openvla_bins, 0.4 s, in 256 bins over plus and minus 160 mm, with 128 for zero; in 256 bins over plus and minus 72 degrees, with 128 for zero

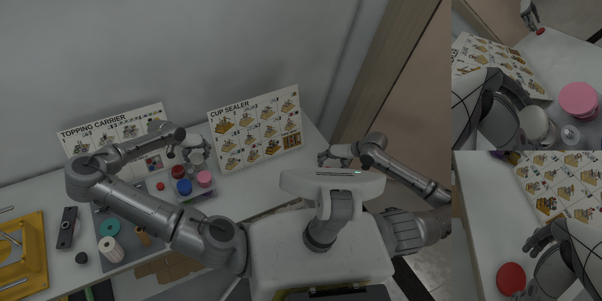R 455 70 1366, 0 58 81, -91 -33 24, 66, tips 12 10 134, 26 92 135, 7 92 135, -10 43 71. L -116 28 1293, 3 58 81, -94 30 -19, 55, tips 12 -11 134, 26 -81 136, 7 -82 135, -11 -44 68. Base. Camera 1203, -1 -59 -81

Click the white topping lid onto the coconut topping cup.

128 128 128 128 128 128 161 128 128 128 128 128 128 128 128 128 128 128 128 127 136 137 128 128 128 98 128 128 128 128 128 128 128 128 128 128 128 128 128 128 128
